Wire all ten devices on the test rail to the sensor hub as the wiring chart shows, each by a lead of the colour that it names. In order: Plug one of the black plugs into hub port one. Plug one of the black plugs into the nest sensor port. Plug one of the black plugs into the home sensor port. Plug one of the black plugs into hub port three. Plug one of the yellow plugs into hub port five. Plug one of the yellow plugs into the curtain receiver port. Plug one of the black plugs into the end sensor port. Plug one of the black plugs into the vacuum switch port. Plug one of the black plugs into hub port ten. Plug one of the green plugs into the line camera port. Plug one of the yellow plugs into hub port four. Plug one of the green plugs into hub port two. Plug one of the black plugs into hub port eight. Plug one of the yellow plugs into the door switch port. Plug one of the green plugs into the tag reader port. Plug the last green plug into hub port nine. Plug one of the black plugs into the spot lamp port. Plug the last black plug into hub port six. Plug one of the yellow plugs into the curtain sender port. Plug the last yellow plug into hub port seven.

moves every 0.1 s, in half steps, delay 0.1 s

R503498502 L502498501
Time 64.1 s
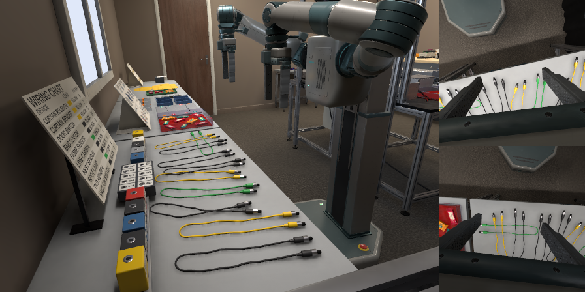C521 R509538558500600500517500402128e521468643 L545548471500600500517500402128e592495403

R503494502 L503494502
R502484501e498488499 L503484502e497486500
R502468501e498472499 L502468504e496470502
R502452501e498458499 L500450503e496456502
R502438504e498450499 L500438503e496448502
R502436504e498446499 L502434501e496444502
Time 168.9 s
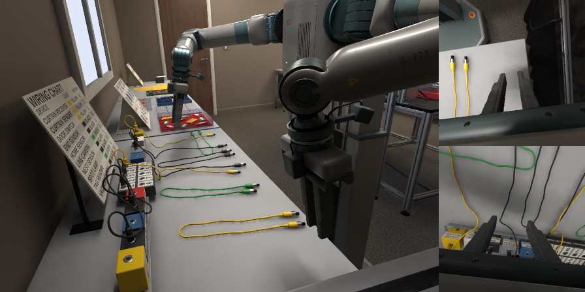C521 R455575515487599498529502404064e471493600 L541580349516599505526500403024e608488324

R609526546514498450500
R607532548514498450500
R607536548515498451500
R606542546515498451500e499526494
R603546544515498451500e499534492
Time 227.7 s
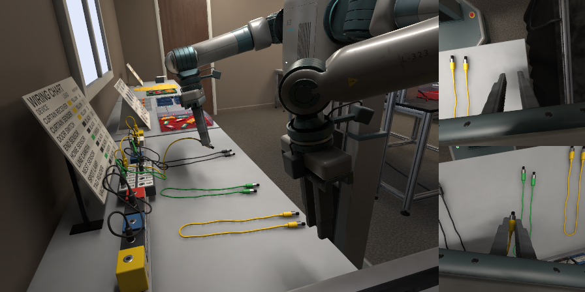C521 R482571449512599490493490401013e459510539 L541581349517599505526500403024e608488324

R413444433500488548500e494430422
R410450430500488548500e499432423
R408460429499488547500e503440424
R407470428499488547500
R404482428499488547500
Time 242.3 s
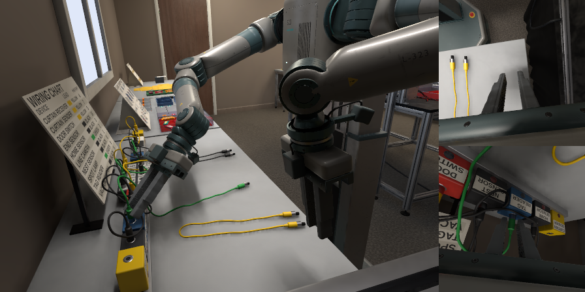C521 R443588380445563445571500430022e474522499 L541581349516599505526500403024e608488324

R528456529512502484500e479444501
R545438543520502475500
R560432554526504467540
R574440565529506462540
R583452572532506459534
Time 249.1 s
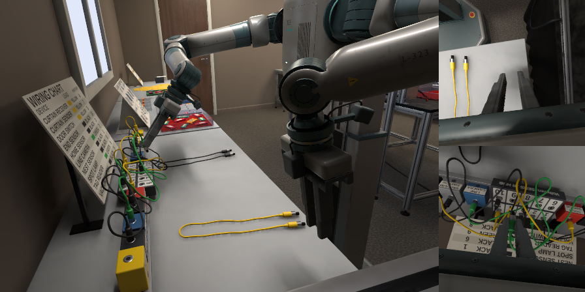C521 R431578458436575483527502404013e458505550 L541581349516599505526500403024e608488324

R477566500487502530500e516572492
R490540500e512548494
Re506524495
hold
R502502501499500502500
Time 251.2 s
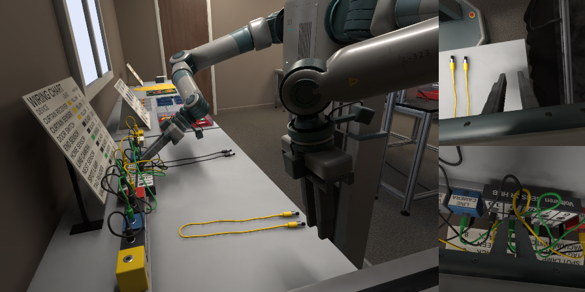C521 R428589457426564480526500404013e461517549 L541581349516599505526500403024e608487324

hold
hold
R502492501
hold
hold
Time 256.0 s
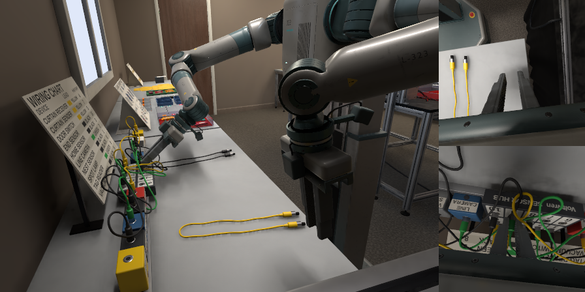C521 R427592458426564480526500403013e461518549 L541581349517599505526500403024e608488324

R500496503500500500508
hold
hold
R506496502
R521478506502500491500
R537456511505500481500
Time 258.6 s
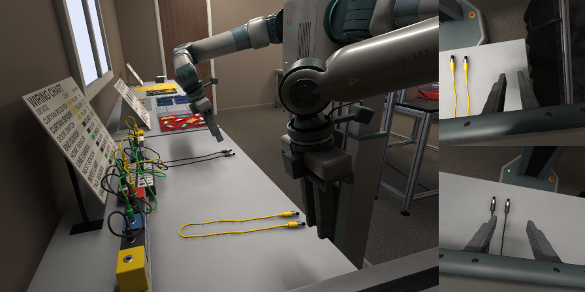C521 R497588500542590513529501404064e464513575 L541580349516599505526500403024e608488324

R540562531511500460500
R524550518508500471500
R511530509
hold
hold
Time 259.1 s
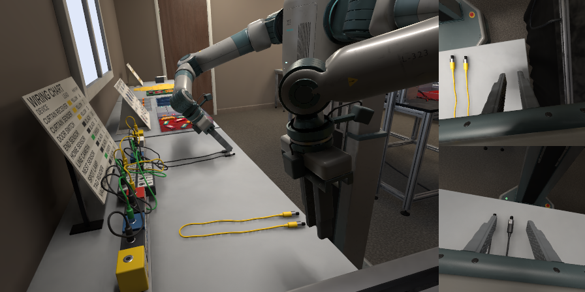C521 R504599505561577518529500404064e466523574 L541581349516599505526500403024e608488324

R502500504
hold
hold
R503518502500500500461
R503534502
R503542502
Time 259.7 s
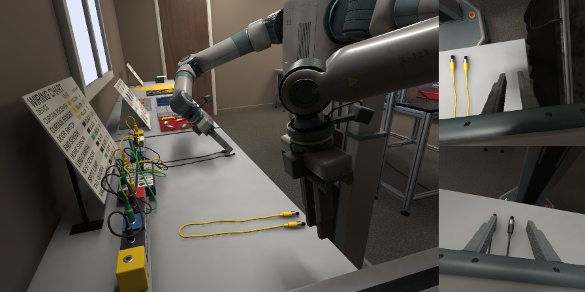C521 R504601505562577518529500404040e467524574 L541581349516599505526500403024e608488324

R502536501
R502526501
R502516501
hold
hold
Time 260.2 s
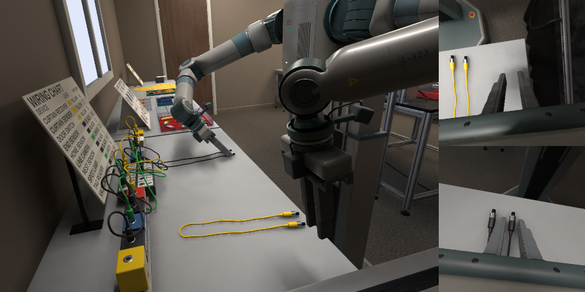C521 R504607505562577518529500404025e468527573 L541581349516599505526500403024e608488324

hold
R500500503500500500475
hold
hold
R503498502
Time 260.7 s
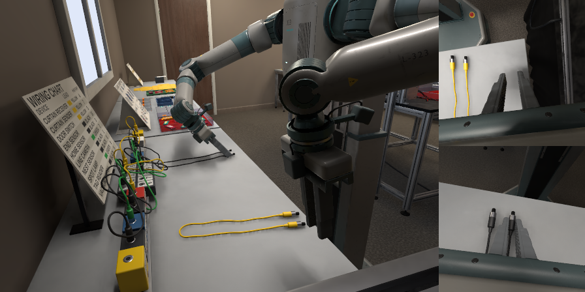C521 R504607505562577519529500404014e468527573 L541581349516599505526500403024e608488324

hold
hold
hold
R495468504499502507500
R485438506496502515500
R465406513492500527500
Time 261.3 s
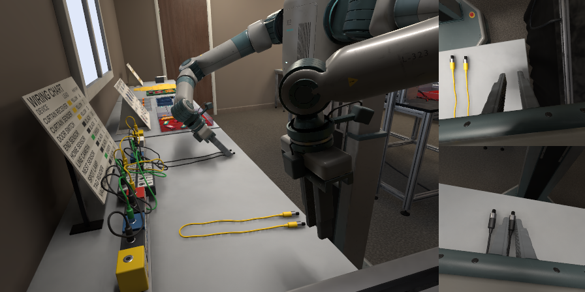C521 R503604506559579518528500404014e467524575 L541581349517599505526500403024e608488324

R447394520490500535500
R428392525488500541500e491402554
R415398528490500543500e496402558
R404406532490500543500
R397414534489500544500
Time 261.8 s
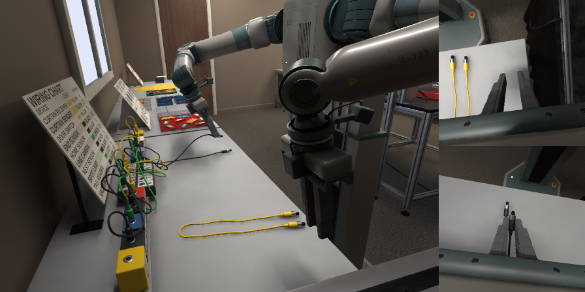C521 R488583510535593511528501404014e466506587 L541581349516599505526500403024e608488324

R392420535489500544500
R388428537489500544500
R382434538489502544500
R379442538489502544500
R377450539487500546500e533466556
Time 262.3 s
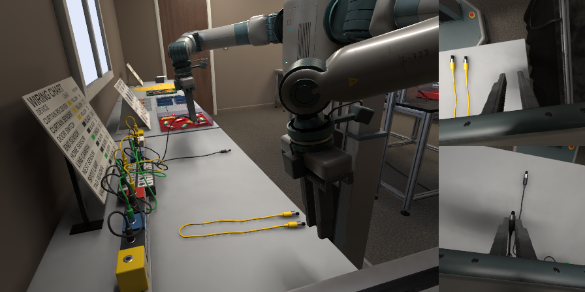C521 R465568517505600502527501404014e471494600 L541580349516599505526500403024e608488324

R374456539489500547500e532470553
R372462538489500547500
R371470539489500547500
R369482538487500546500
R367494538487500546500
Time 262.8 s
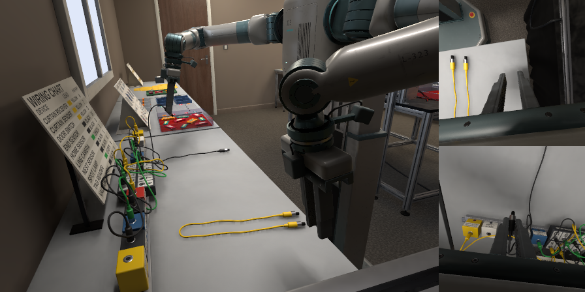C521 R438561524473596493527501404014e478490610 L541581349516599505526500403024e608488324

R368510537487502546500
R372528535489502547500
R381550529489500547500e523546520
R392570525489500547500e519556512
R413586518486500547500
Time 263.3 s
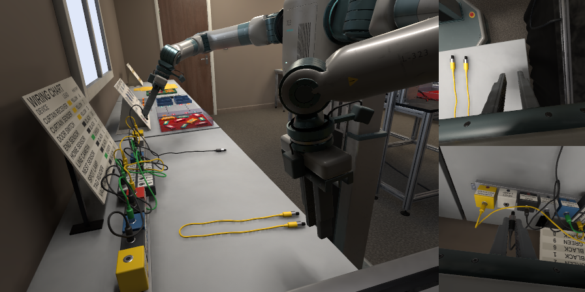C521 R411568530445582486526501403014e483498616 L541580349516599505526500403024e608488324

R436592511487500546500
R464584505489500537500
R483566499492498529500
R494540498
hold
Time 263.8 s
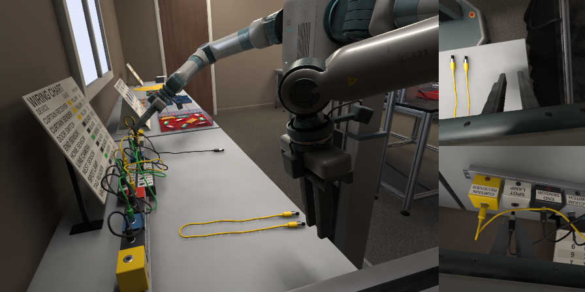C521 R402583531426565481526501403014e487512617 L541580349516599505526500403024e608488324

R503506500
hold
hold
hold
hold
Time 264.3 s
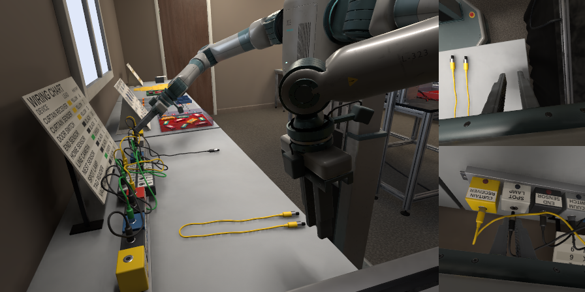C521 R402584531426564480526501403014e487513617 L541580349516599505526500403024e608488324

hold
R502504501499500502500
R503508500498500503500
R503512500
R502514501
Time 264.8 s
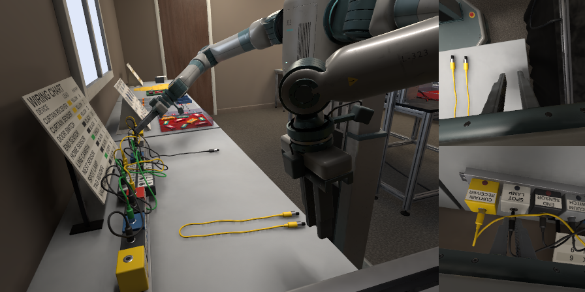C521 R402585531425563480526500403014e488514617 L541580349516599505526500403024e608488324

R502518501
R502522501
R502528501
R502530501
R502528501
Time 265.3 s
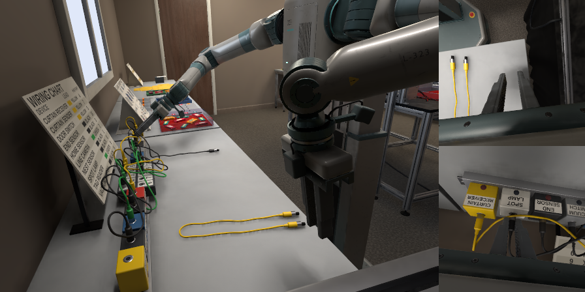C521 R402588531424562480526500403014e488516616 L541580349516599505526500403024e608488324

R502524501e493502492
R502506501
R502498501
R502496501
R502494501
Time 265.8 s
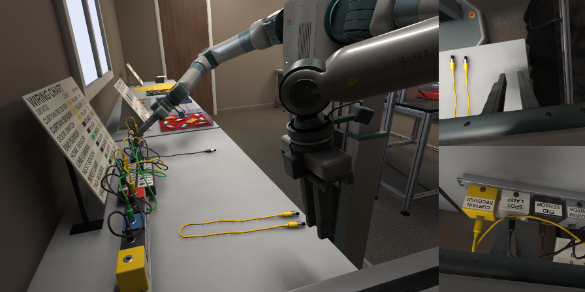C521 R402589531425563480526500403014e487515616 L541581349517599505526500403024e608488324

R502494501498500499500
hold
hold
hold
R502494501499500502510
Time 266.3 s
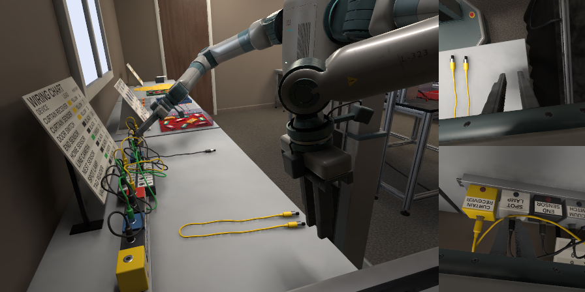C521 R402589531425563480526500403014e487515616 L541580349516599505526500403024e608488324

R502494501499500502508
hold
hold
R510490503502500494500
R528470506504500485500
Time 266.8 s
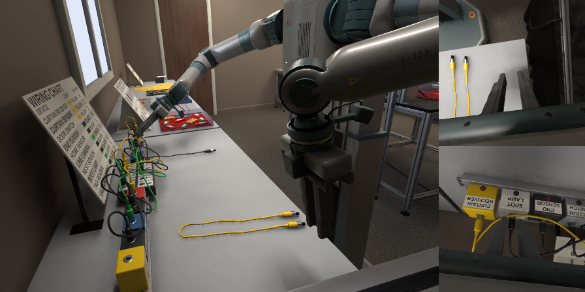C521 R402588531425563480526499403022e488515616 L541580349516599505526500403024e608488324

R547448511507502475500
R563436511508502463500
R578436507509502456540
R590446499510502452540e483432499
R602462493511502450524
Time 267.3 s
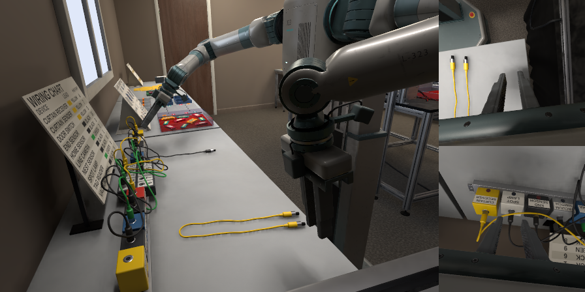C521 R415577532442580484524499403062e487503619 L541580349516599505526500403024e608488324

R607474489512502449500
R609488486510502447500
R609496483510502447500
R609504480510504447500
R609510480510504447500e465490460
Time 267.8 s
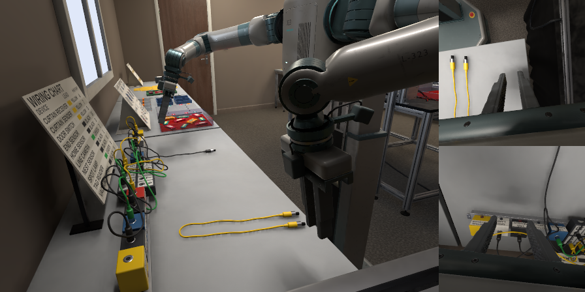C521 R436574530473596492522498402064e482497615 L541580349517599505526500403024e608488324

R607516479510502447500e465496457
R604522480510502447500e464504452
R603526478511502450500e467514454
R601532477511504450500e468522453
R600536479511504450500e471530452
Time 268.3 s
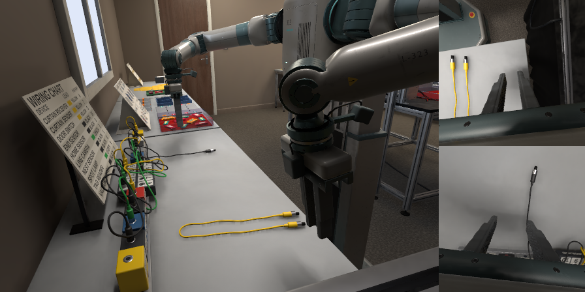C521 R457579525509600500519498402064e475498606 L541580349516599505526500403024e608488324

R598542477509504449500e472536448
R596548478509502449500
R592554480509502449500
R580560481511502450500
R568562484510504452500
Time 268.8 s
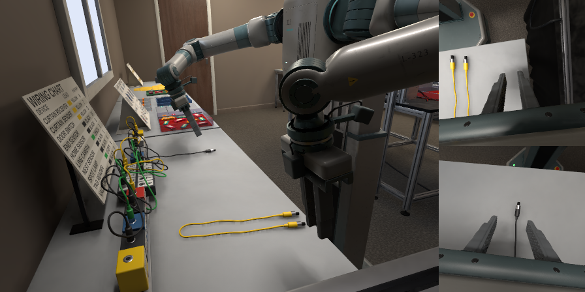C521 R476589521543590507517499401064e470507595 L541581349516599505526500403024e608487324

R551560489509504456500
R533552493507502465500
R517536498503502477500
R508520499501500488500
hold
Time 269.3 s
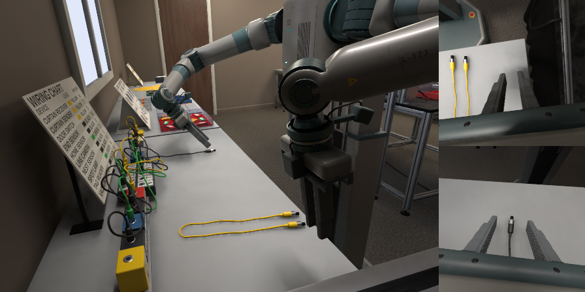C521 R483599519563577510515500401064e469517587 L541581349516599505526500403024e608487324

hold
hold
R500516503499498502461
R502534504
R502542504
R503536502500498500500
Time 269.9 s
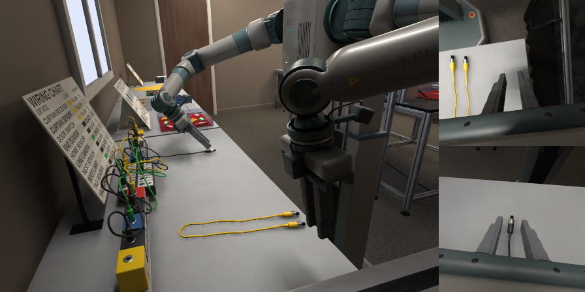C521 R483603519563577510516500401025e469519586 L541581349516599505526500403024e608487324

R502526501
R502516501
hold
hold
hold
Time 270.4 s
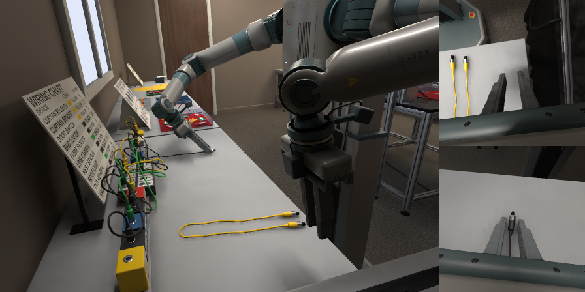C521 R483607519563577511517500401025e470521584 L541581349516599505526500403024e608487324

R500500503500500500475
hold
hold
hold
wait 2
R500470497498500509500
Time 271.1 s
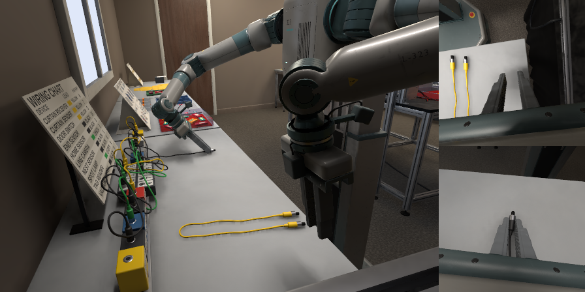C521 R483607519564576511517500401013e470522584 L541581349516599505526500403024e608487324

R496438489497500518500e491454518
R486408469494500528500e487434520
R480394451492498537500e481426505
R470394434491498541500e477430490
R463400421490498543500e472432471
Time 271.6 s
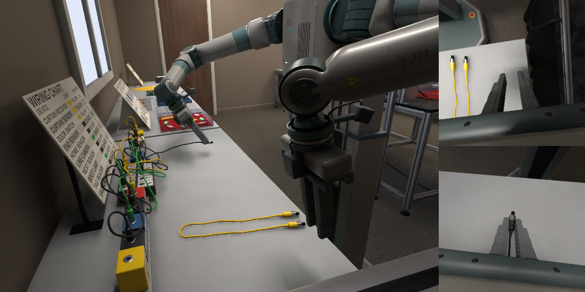C521 R480591512547588508518500402013e467509587 L541580349516599505526500403024e608488324

R457410411490498543500
R454416406490498543500
R450424401490498545500
R450430398490498545500
R448438394490498545500
